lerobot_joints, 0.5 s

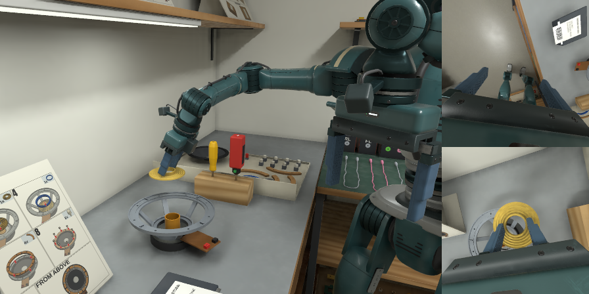R joints 79 73 -87 102 61 -81 87, 477 -467 179, 24 -34 -91, -82 -57 0, 47. L joints 102 32 -84 96 -79 101 -115, 457 120 335, 0 0 -100, 0 -100 0, 110. Torso joints 468. Base. Camera 852 353 524, -53 -79 -30, -83 55 2
{"right_j1.pos": 79.1, "right_j2.pos": 73.4, "right_j3.pos": -86.9, "right_j4.pos": 101.8, "right_j5.pos": 60.6, "right_j6.pos": -81.3, "right_j7.pos": 87.2, "right_grip.pos": 43, "left_j1.pos": 101.9, "left_j2.pos": 32.4, "left_j3.pos": -83.9, "left_j4.pos": 96.0, "left_j5.pos": -78.6, "left_j6.pos": 101.2, "left_j7.pos": -114.7, "left_grip.pos": 100, "t1.pos": 467.9, "forward.pos": 0.0, "left.pos": 0.0, "turn_left.pos": 0.0}

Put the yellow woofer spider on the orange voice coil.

{"right_j1.pos": 78.4, "right_j2.pos": 61.5, "right_j3.pos": -93.1, "right_j4.pos": 99.2, "right_j5.pos": 57.3, "right_j6.pos": -80.3, "right_j7.pos": 98.7, "right_grip.pos": 38, "left_j1.pos": 102.3, "left_j2.pos": 32.3, "left_j3.pos": -83.6, "left_j4.pos": 95.7, "left_j5.pos": -78.2, "left_j6.pos": 101.6, "left_j7.pos": -114.8, "left_grip.pos": 100, "t1.pos": 463.5, "forward.pos": 0.0, "left.pos": 0.0, "turn_left.pos": 0.0}
